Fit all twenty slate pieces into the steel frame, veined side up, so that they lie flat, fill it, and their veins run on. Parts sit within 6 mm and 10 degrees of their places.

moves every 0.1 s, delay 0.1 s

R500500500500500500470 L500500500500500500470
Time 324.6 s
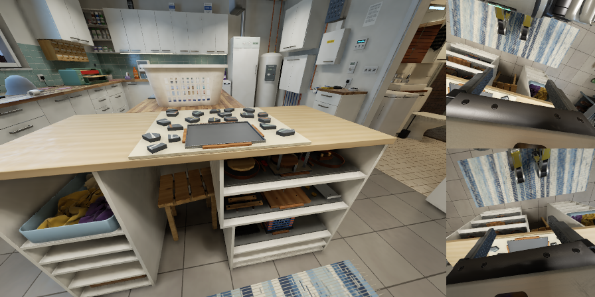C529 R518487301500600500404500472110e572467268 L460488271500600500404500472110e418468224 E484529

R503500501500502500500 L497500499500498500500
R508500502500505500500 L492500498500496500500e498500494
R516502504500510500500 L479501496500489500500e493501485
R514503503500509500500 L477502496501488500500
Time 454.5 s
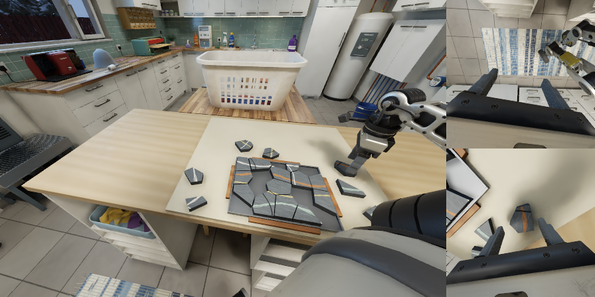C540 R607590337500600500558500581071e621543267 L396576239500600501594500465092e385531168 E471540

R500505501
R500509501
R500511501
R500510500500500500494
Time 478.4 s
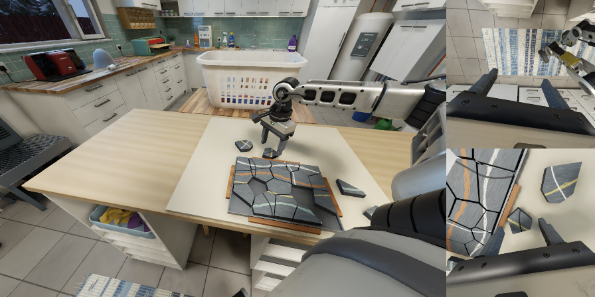C540 R545591359500600500452500587071e599527312 L396576239500600501594500465092e385531168 E471540

R500510500500500500494
R500507500
R500504500
hold
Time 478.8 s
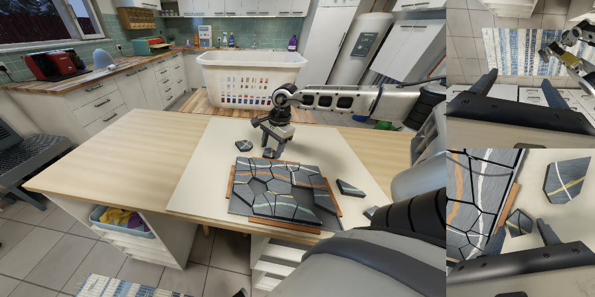C540 R545595359500600500451500587065e599528312 L396576239500600501594500465092e385531168 E471540

hold
R500500500500500500496
hold
R500500500500500500480
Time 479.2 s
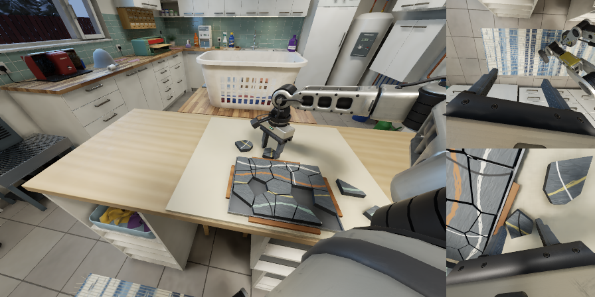C540 R545595359500600500451500587061e599528312 L396576239500600501594500465092e385531168 E471540

hold
hold
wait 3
R500492500
R500484499500501500500
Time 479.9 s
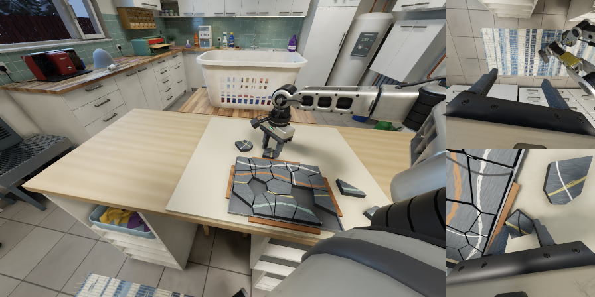C540 R545595359500600500451500587052e599528312 L396576239500600501594500465092e385531168 E471540

R498482494500507500500
R494485488500515500500
R489490478500527500500
R485494469500538500500
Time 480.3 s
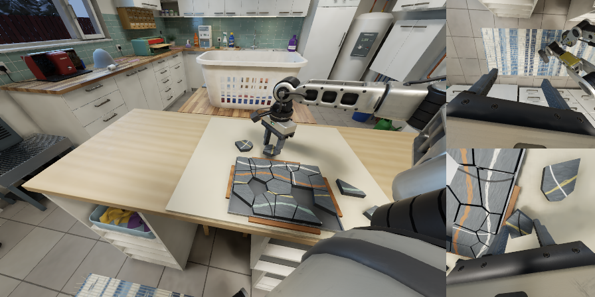C540 R544588355500600500466500594052e600527311 L396576239500600501594500465092e385531168 E471540

R483498464500544500500
R482500462500547500500
R482501461500548500500
R482500461500548501500e499498500
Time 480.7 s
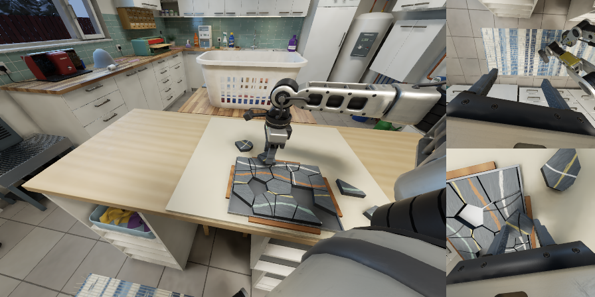C540 R536587340501600501529499596052e602528309 L396576239500600501594500465092e385531168 E471540

R482501462499548501500e497496503
R483501464499546500500e495497506
R486502470499539500500e492498507
R489502477500530500500e494497506
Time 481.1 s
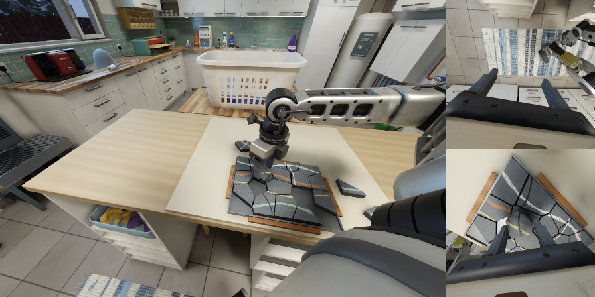C540 R529588324500600500583499556052e600526311 L396576239500600501594500465092e385531168 E471540

R493501485500519500500
R496500493500509500500
hold
R500500499500501500500
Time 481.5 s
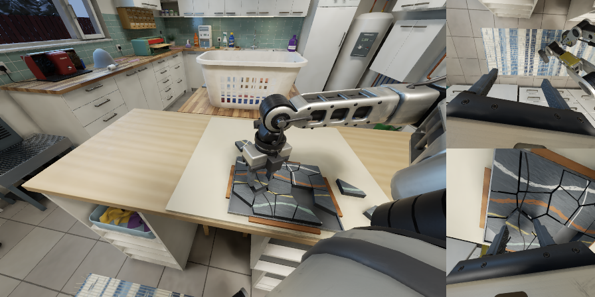C540 R527588319500600500594499535052e598526313 L396576239500600501594500465092e385531168 E471540

hold
R500500500
hold
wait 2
R501502500499500501500
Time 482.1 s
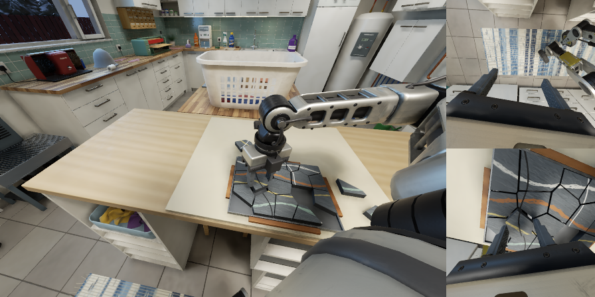C540 R527588318500600500594499535052e598526313 L396576239500600501594500465092e385531168 E471540

R501504500
R500508500
R500511500
R500509500
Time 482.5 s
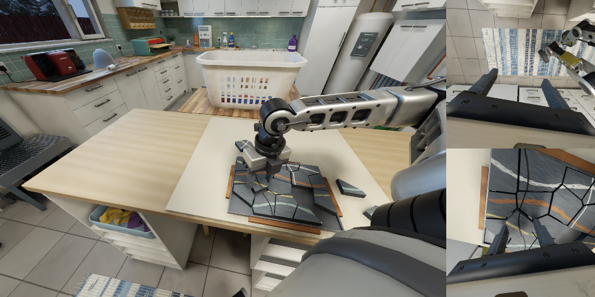C540 R527592318500600499594500535052e598527313 L396576239500600501594500465092e385531168 E471540

R500504500
R500501500
R500501499500501500514
R500501499500501500507
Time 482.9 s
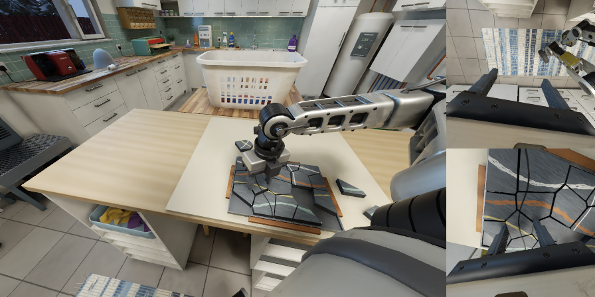C540 R527593318500600500594501534056e598527313 L396576239500600501594500465092e385531168 E471540

hold
hold
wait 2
R500493500
R500487500500499500517
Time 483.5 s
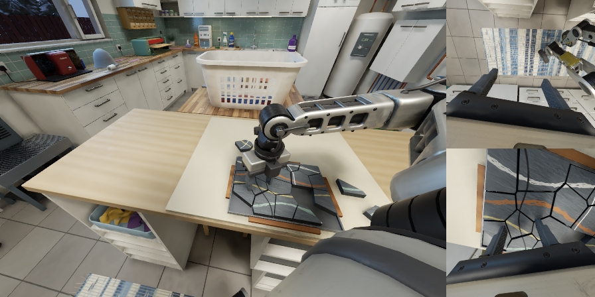C540 R527593318500600500594501534059e598527313 L396576239500600501594500465092e385531168 E471540

R500486502500498500500
R499489506500495500500
R497492519500486500500
R496496532500474500500
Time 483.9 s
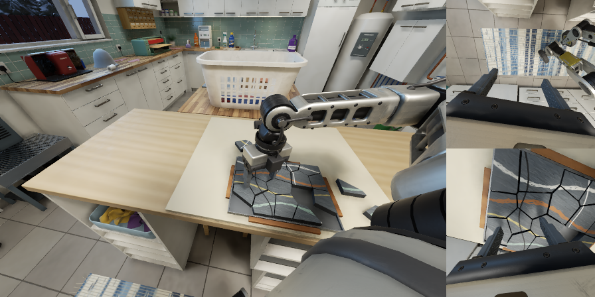C540 R527588320499600500592501540076e598526313 L396576239500600501594500465092e385531168 E471540

R494499544500464500500
R493500551500458500500e482492514
R492500554501455500500
R492501555501455500500
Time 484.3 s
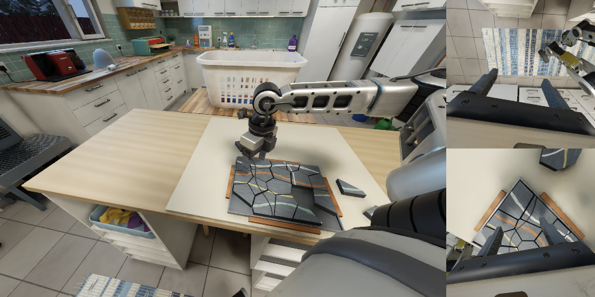C540 R524587339500600499559501581076e591523318 L396576239500600501594500465092e385531168 E471540

R493504554501456500500
R493505552501457500500
R494506544501464500500
R495505534501472500500
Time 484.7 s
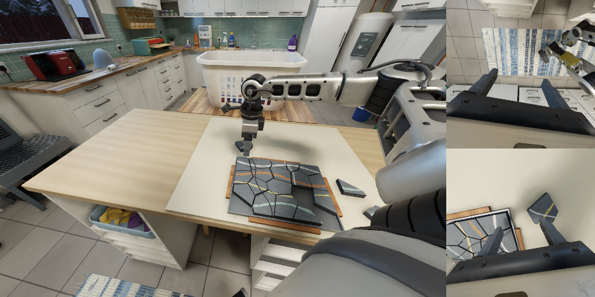C540 R521588362500600499499501600076e580524325 L396575239500600501594500465092e385531168 E471540

R497504521501482500500
R499503510501491500500
R500502504
hold
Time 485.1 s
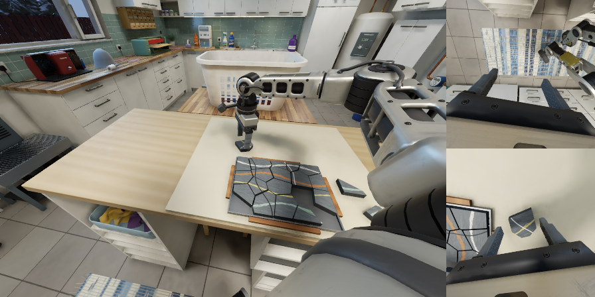C540 R520590369500600500477500597076e576525326 L396576239500600501594500465092e385531168 E471540

R500500500500500500500
hold
hold
R500504500
R501508501500500501500
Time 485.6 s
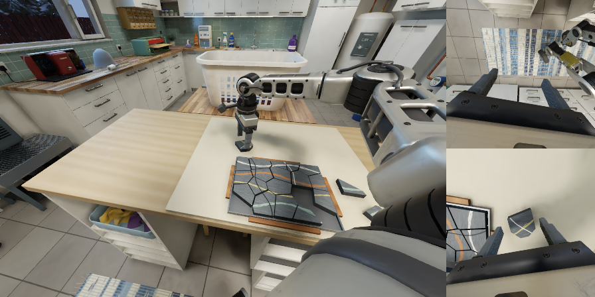C540 R519591369500600500477500597076e576525327 L396576239500600501594500465092e385531168 E471540

R501511501
R501510500500500500494
R500507500
R500504500
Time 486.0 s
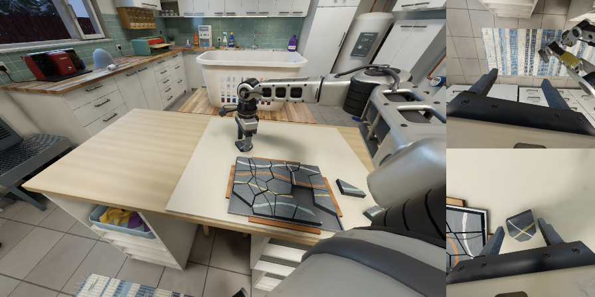C540 R520594370500600500477500597070e576526327 L396576239500600501594500465092e385531168 E471540

R500502500
hold
R500500500500500500496
hold
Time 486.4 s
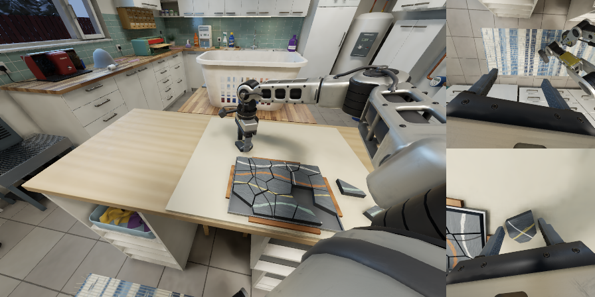C540 R520595370500600500477500597066e576526327 L396576239500600501594500465092e385531168 E471540

R500500500500500500480
hold
hold
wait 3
R500491500e501494499
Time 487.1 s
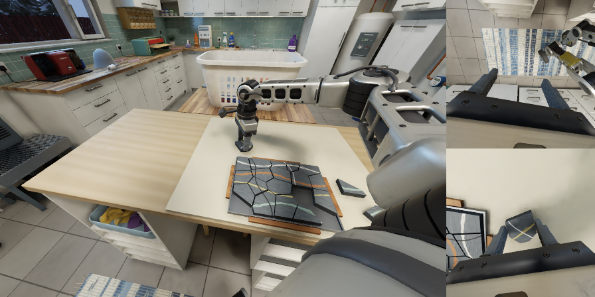C540 R520595370500600500477500597058e576526327 L396576239500600501594500465092e385531168 E471540

R499483499500501500500e502490498
R498480494500506500500
R496483487500514500500
R491488476500526500500
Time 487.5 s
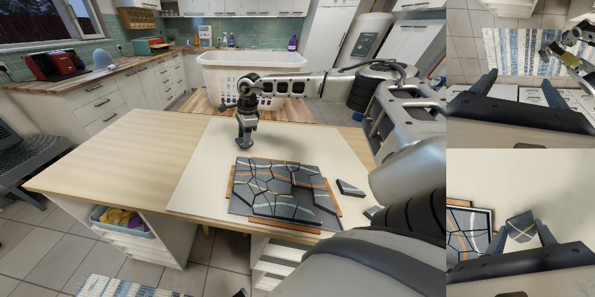C540 R519588367500600500487500599058e578523326 L396576239500600501594500465092e385531168 E471540

R488493467500537500500
R486497461500543500500
R486499460500546500500
R485500459500547500500e501495499
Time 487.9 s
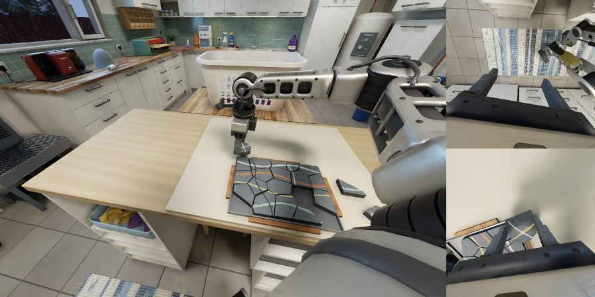C540 R514586354500600501537499593058e580522325 L396576239500600501594500465092e385531168 E471540

R485500459499547500500e496494501
R485500459499546500500e494494502
R487500461499544500500
R489500467500537500500
